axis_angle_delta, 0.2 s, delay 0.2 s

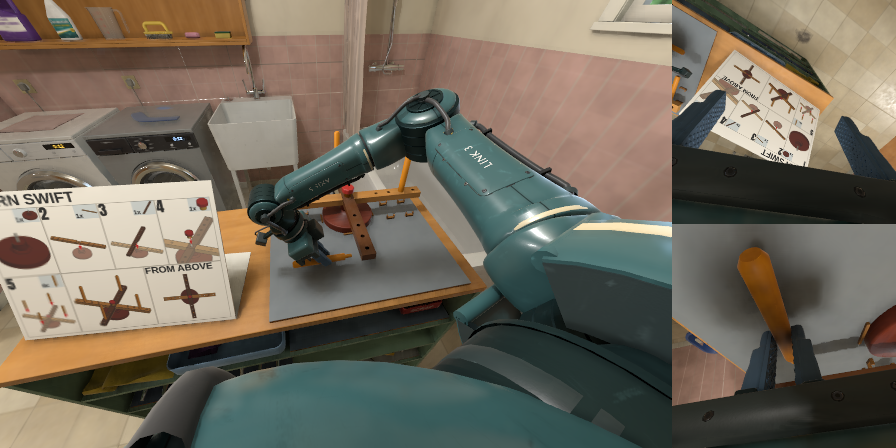R 416 -186 57, -15 -47 -87, 95 -31 0, 16. L 354 221 491, 0 0 -100, 0 100 0, 110. Base. Head -29 43. Camera 101 -40 496, 63 -36 -69, -49 -87 0

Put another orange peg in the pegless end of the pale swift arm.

right position: 1.9 0.0 7.0; rotation: -0.01 -0.99 0.13 9.3; gripper: 0.7
left position: 0.0 0.0 0.0
base: 0.0 0.0 0.0
